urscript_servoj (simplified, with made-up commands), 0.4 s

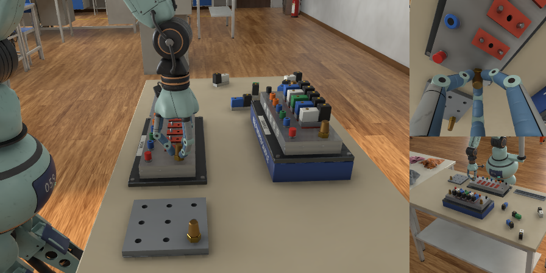R joints 8 18 122 1 32 -6, 381 -60 893, 0 -1 -100, 100 -5 0, 14, tips 0 -15 147, 12 7 146, -13 8 146. Torso joints 255. Base. Camera 381 -812 1294, 7 89 -44, 100 -9 -2
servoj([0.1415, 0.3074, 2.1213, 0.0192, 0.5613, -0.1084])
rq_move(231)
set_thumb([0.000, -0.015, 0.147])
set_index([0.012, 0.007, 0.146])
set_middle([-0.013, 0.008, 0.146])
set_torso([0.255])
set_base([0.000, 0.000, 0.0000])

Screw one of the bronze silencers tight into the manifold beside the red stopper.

servoj([0.1440, 0.3092, 2.1187, 0.0293, 0.5631, 0.7355])
rq_move(254)
set_thumb([0.000, 0.000, 0.139])
set_index([-0.005, -0.002, 0.136])
set_middle([0.002, -0.004, 0.136])
